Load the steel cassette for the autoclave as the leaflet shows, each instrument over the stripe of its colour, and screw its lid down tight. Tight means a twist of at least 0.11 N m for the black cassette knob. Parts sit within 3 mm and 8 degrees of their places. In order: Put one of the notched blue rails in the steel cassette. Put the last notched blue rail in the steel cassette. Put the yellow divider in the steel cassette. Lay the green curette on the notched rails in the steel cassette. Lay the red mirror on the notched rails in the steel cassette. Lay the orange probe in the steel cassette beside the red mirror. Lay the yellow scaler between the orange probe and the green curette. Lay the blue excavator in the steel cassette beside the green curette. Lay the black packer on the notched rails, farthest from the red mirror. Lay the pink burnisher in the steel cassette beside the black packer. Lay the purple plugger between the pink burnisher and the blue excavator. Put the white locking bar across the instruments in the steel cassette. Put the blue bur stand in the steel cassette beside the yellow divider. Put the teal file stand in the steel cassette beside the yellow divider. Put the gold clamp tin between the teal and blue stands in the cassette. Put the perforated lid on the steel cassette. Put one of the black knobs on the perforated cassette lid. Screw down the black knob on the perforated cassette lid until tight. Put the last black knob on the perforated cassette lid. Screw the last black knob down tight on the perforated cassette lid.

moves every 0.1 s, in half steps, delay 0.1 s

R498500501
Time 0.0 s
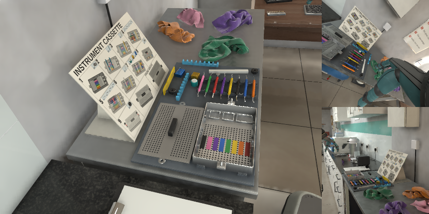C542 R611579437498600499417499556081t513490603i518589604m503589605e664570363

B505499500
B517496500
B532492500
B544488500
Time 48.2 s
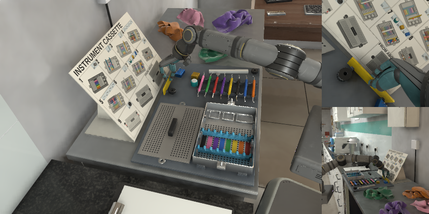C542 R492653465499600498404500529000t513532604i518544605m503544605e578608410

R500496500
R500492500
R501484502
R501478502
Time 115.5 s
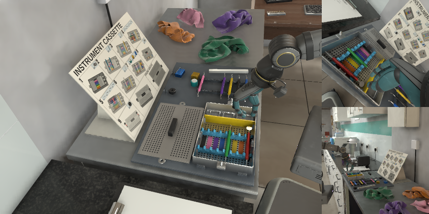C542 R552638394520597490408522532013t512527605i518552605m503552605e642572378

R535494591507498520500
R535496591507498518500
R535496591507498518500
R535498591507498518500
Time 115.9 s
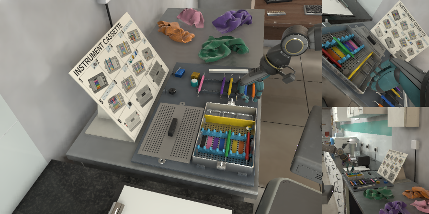C542 R558638409509599494406510531013t512527605i518552605m503552605e649574376

R537500592507498518500
R538500591506498519500
R538502588506498519500
R538502588507498518500e516500515
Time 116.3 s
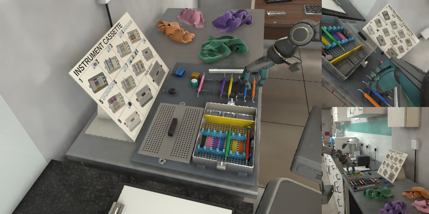C542 R564637424498600497405499530013t512527605i518552605m503552605e654574377

R538502588507498518500e511498519
R532502578507498515500
R525502560505498512500
R514500538504498507500
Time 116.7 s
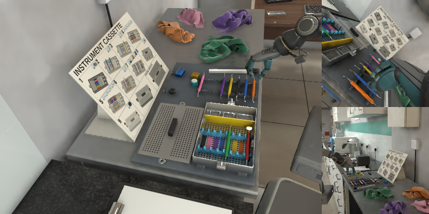C542 R570638438488599501405488528013t512527605i518552605m503552605e656574381

hold
hold
hold
hold
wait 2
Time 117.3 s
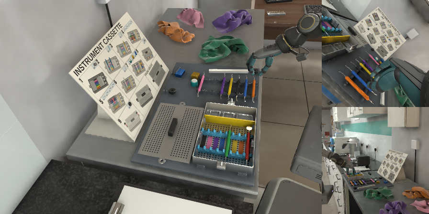C542 R571638442485599502405485528013t512527605i518552605m503552605e657574383

R498508501e500508497
R498524501e502524499
R498542501e502542499
R501554502e500552500
R501556502e500554500
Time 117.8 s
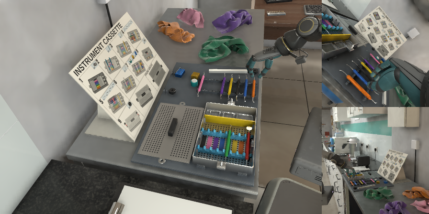C542 R571641442485599502405485528013t512527605i518552605m503552605e657577383

R500548503e500552497
R498534501e502538499
R498516501
hold
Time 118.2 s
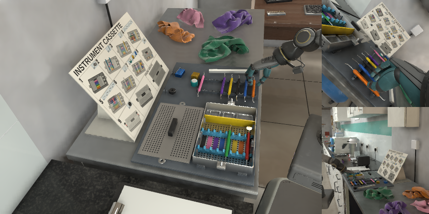C542 R571650442485599502405485528013t512527605i518552605m503552605e657586383

hold
hold
R498504501
R500508500
R501512502
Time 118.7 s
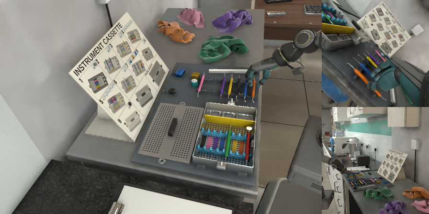C542 R571650442485599502405485528013t512527605i518552605m503552605e657586383

R501512502
R500514503
R498512501
R498512501
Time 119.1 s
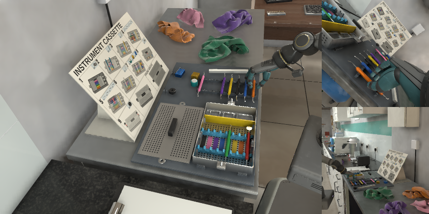C542 R571653442485599502405485528013t512527605i518552605m503552605e657586383

R498512501
R498510501
hold
hold
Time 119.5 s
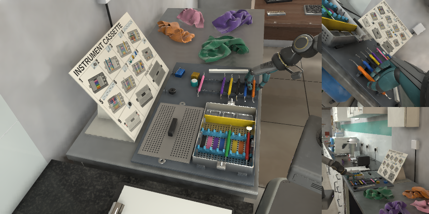C542 R571654441485599502405485528013t512527605i518552605m503552605e657586384

hold
hold
hold
R500502503
hold
R498502501
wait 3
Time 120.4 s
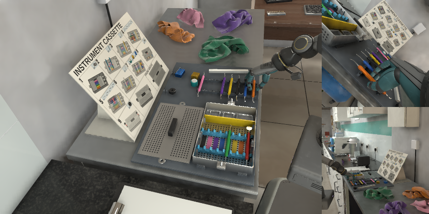C542 R571655441485599502405485528013t512527605i518552605m503552605e657586385

Rt500505500i500497500m500497500
Rt500506500i500495500m500495500
Rt500506500m500495500
Rt500502499i500498500m500495500
Rt501506498i499498499m500499499
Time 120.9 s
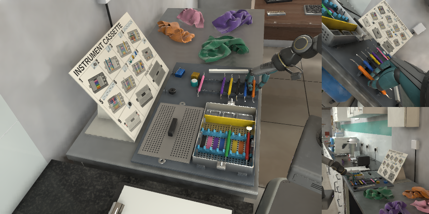C542 R571655441485599502405485528007t512530605i518549606m503549606e657586385

Rt501510496i499495498m500498498
Rt501514495i499493497
Rm500497499
Rt501511496m501496498
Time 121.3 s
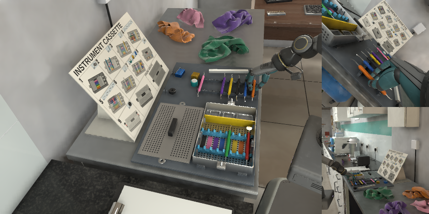C542 R571655441485599502405485528005t513531604i518549605m503549605e657586385

hold
hold
Rt501508498i500495499m500497499
Rt500502500i500499500m500499500
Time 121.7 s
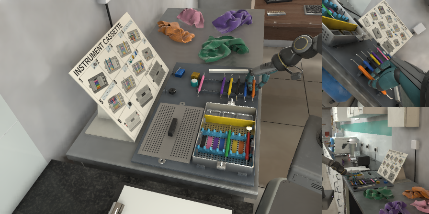C542 R571655441485599502405485528005t512531604i518549605m504549605e657586385

Rt500499500i500501500m500501500
Ri500502500m500502500
Rt500499500i500502500m500502500
Rt500499500i500502500m500502500
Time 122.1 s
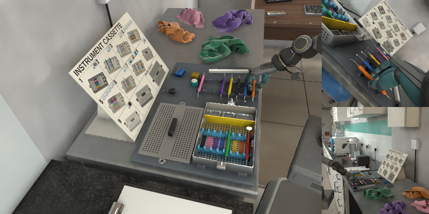C542 R571655441485599502405485528008t512530605i518550605m504550605e657586385

hold
Rt500498500i500500499
Ri500499500
R500498503
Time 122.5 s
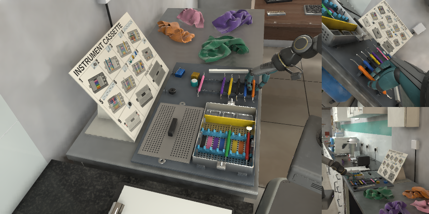C542 R571655441485599502405485528011t512529605i518552605m504552605e657586385

R500496503m500499500
hold
R500496500
Ri500501500
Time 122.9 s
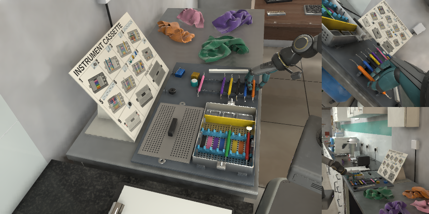C542 R571654442485599502405485528011t512527605i518551605m504552605e657586385

hold
hold
Rt501505500i500496500m500497500
Rt501506500i500494500m500495500
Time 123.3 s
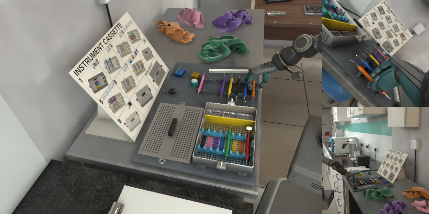C542 R571654441485599502405485528011t512527605i518552605m504551605e657586384

Rt500506500m500495500
Rt500503499i500498499m500499499
Rt501507497i500496498m500499498
Rt501511496i499494497m500498498
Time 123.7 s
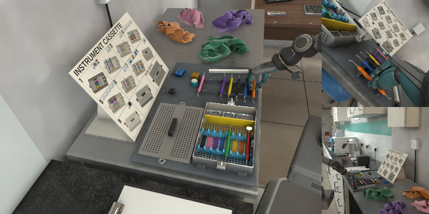C542 R571654441485599502405485528006t512530606i518549606m504549606e657586384

Rt501513495i499492497m500496498
Rt501512496
hold
hold
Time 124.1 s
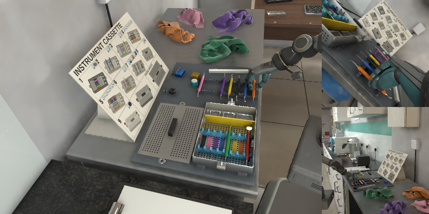C542 R571654441485599502405485528005t512531604i517548605m504549605e657586384

hold
Re510502512
Re521502522
Re529504531
Re530506532
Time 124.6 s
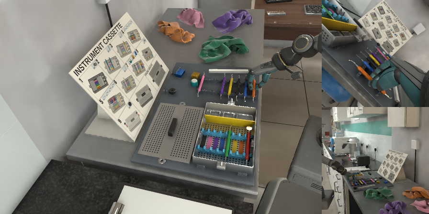C542 R571654441485599502405485528005t512531604i517548605m504549605e658586386

R498498501e527508529
R498492501e519506516
R500482503e510504502
R498472501e506504492
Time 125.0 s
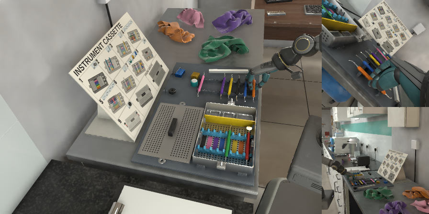C542 R571654441485599502405485528005t512531604i517548605m504549605e663587391

R496460493
R489450478500502497500
R481448459499502496500
R474454441498502494500
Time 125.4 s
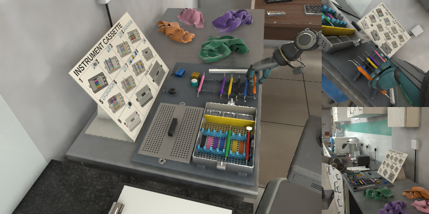C542 R571648440485599502405485528005t512531604i517548605m504549605e664588388

R469466432496500493500
R466478426496500493500
R465486425498500491500
R466494424496500493500
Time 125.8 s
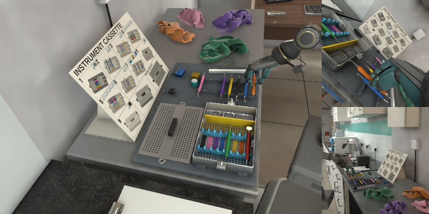C542 R566641429490599501405490529005t512531604i517548605m504549605e663589383

R468498422496500493500e492496496
R468498422496500493500e491494502
R468498422496500493500e488494502
R468498422496502493500e483494499
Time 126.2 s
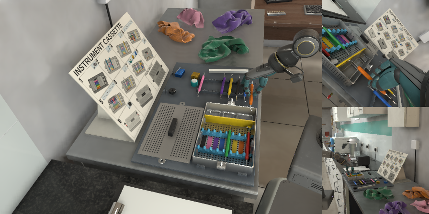C542 R560640416494600500405495529005t512531604i517548605m504549605e661588382

R469500421496502493500e479494494
R469498421498500494500
R469500421498500494500
R468500422498500494500
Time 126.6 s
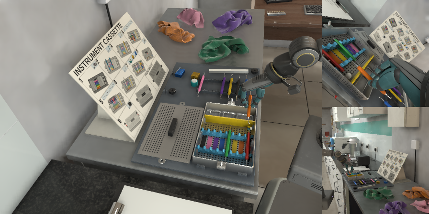C542 R555640402499600499405499530005t512531604i517548605m504549605e658587381

R466502424496500493500
R466508424496500493500
R468516428
R470526428496500495500
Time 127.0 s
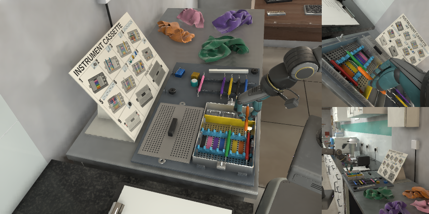C542 R550641388503600498405504530005t512531604i517548605m504549605e652585381

R474532438
R481534453
R488530471
R495520485
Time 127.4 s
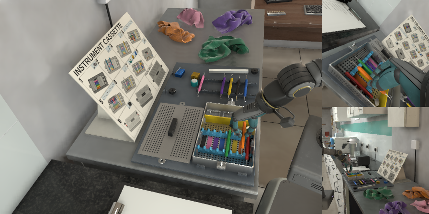C542 R545646377505600496405506531005t512531604i517548605m504549605e645584382

hold
hold
hold
hold
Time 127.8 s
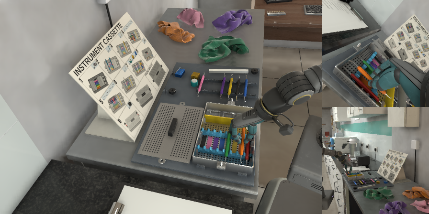C542 R545648375505600496405506530005t512531604i517548605m504549605e644584383

R500500503
R498502504
R497504503497500500500
R497506503
R497506503
R497506503497500500500
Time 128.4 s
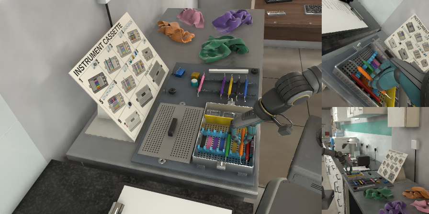C542 R545649375505600495405506530005t512531604i517548605m504549605e643583383

R500506503
R500506503498500501500
R500506503
R500506503
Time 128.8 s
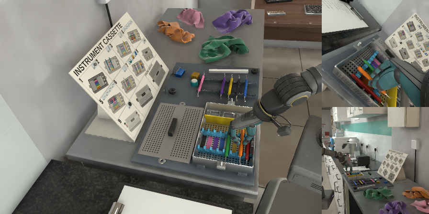C542 R544650375505600494405507530005t512531604i517548605m504549605e643583383

R500506503
R501506502
hold
R500504500
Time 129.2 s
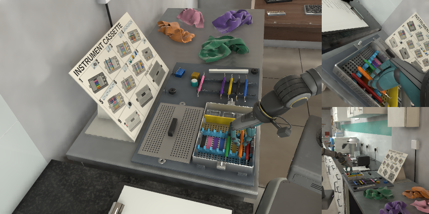C542 R544652375505600494405506530005t512531604i517548605m504549605e643583383

hold
R498504501
R500504503
R500504503
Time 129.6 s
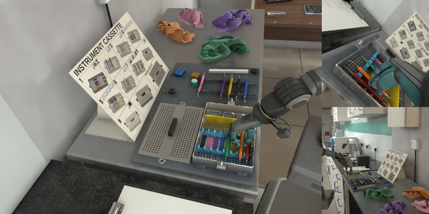C542 R544652375505600494405506530005t512531604i517548605m504549605e642583383

R500504503
R500504503
R500504503
hold
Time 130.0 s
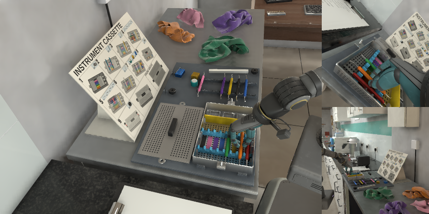C542 R544653375505600494405506530005t512531604i517548605m504549605e642583383

R500504503
hold
R500504503
hold
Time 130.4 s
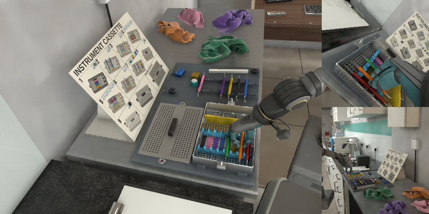C542 R544653375504600494405506530005t512531604i517548605m504549605e642583383

hold
R500500503t501507498i500495499m500498500
R498498504t500502500i500499500m500499500
R498496504t500499500i500501500m500501500
R497496503t500499500i500502500m500502500
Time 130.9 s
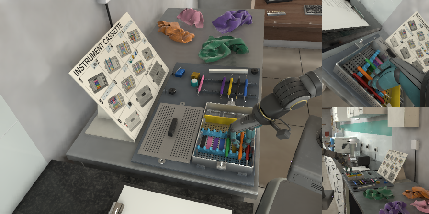C542 R544653375505600494405506530006t512531605i518549606m504549605e642583383

R497490503t500498500i500502500m500503500
R497486503t500497500i500502500
R500478503m500500499
R500476503m500499500
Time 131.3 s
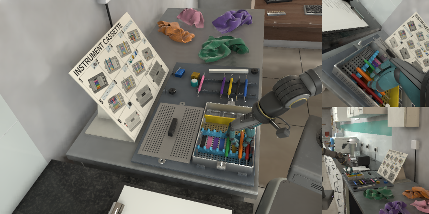C542 R544652375505600494405506530011t512528605i518551606m504552605e642583384

R501482502t500499500
Rm500500501
Rm500501500
R498498501
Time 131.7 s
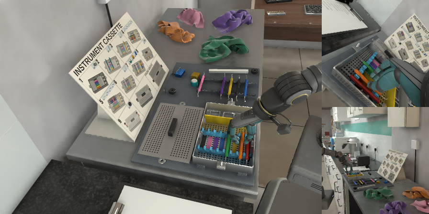C542 R544649375505600494405506530012t512527605i518551606m504551605e643583383

hold
hold
R500484513
R502472524501500502500
R504462544501500504500
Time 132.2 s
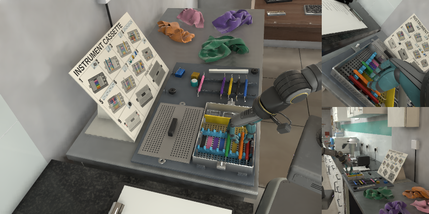C542 R544648376505600494405506530012t512527605i518551606m504552605e643583383

R508462562502500506500
R508468577504498507500
R510476586504498507500
R510484592504500507500
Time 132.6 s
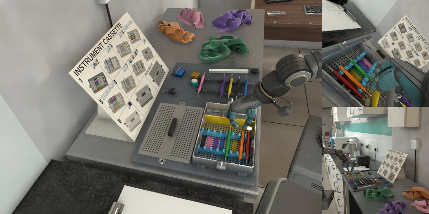C542 R545642386501600496405502530012t512527605i518551606m504552605e647584383

R509490594504500507500
R511494596504500507500
R511498596504500507500
R511498596504500507500
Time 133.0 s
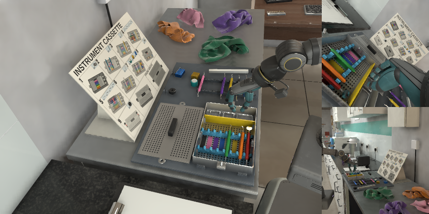C542 R547640402496600497404497529012t512527605i518551606m504552605e650584384

R511500596504500507500
R509500594504500507500
R511502593504500507500
R510504592504500507500
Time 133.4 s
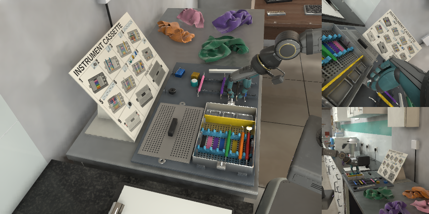C542 R548640418492600499405493529012t512527605i518551606m504552605e650584386

R510506592
R508512593505500506500
R507520591
R510530586502502506500
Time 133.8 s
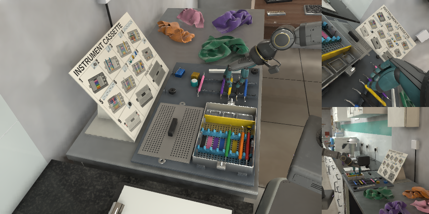C542 R550641433488599501405489529012t512527605i518551606m504552605e649583391

R511538577502502506500
R508542562
R504538541501500502500
R501526523
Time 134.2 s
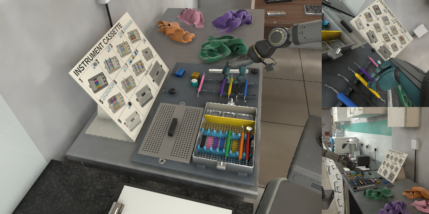C542 R551648445486599502405486529012t512527605i518551606m504552605e645582396

hold
hold
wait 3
R498504501
R497506503
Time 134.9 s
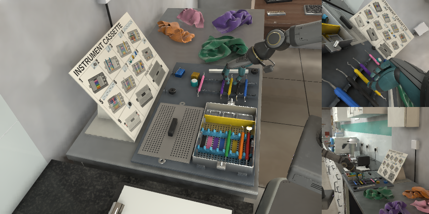C542 R551650447486599502405486529012t512527605i518551606m504552605e643582397

R497508503
R497508503
R498510501
R498510501
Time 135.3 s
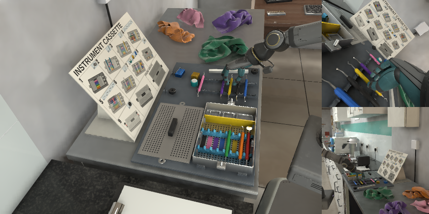C542 R551651447486599502405486529012t512527605i518551606m504552605e642582398

R501512502
R501512502
R500512500
R498508501
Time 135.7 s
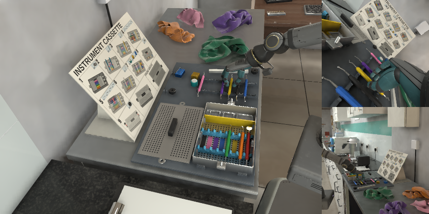C542 R551653448486599502405486529012t512527605i518551606m504552605e642582398

hold
hold
hold
Rt500504500i500496500m500498500
Rt500506500i500494500m500495500
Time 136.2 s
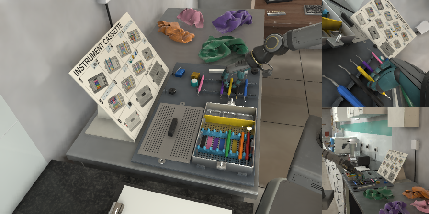C542 R551654448486599502405486529012t512527605i518551606m504552605e641582398

Rt500506500i500494500
Rt500501499i500498499m500495500
Rt501505498i500496498m500500499
Rt501509497i500494498m500499499
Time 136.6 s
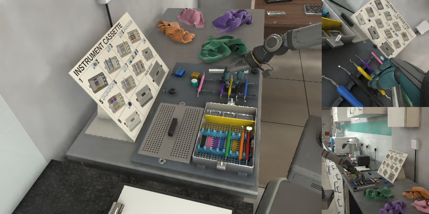C542 R551654448486599502405486529006t512529605i518548606m503548606e641582398

Rt502514496i499492498m500498499
Ri499491497m500497499
Rm500496498
hold
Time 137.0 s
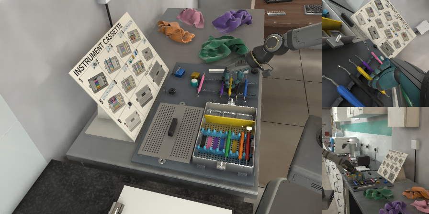C542 R551654448486599502405486529005t512531605i518548606m503549606e641582398

Rt501512496
hold
hold
R501494502
R501486502
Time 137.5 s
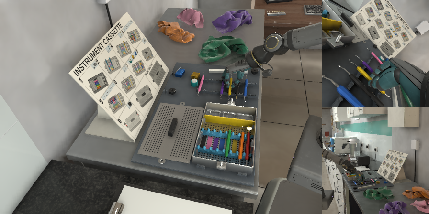C542 R551654448486599502405486529004t512531605i518547606m503548605e641582398

R500474500
R498462494
R495450475
R492444457
